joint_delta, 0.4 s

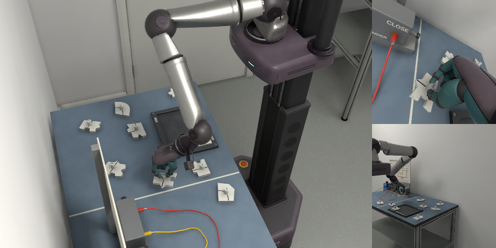R joints 11 93 50 97 47 -75 -44, 508 168 86, 1 0 -100, 88 -48 1, 1, tips 14 36 123, 19 62 124, 6 43 74, -10 40 66, -21 39 60. Torso joints 966. Camera 854 1059 1378, -29 -61 -74, -90 43 0

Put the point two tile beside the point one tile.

R633400397690259696390499t501505499i499497499m500500499r500500500l500500500 T499
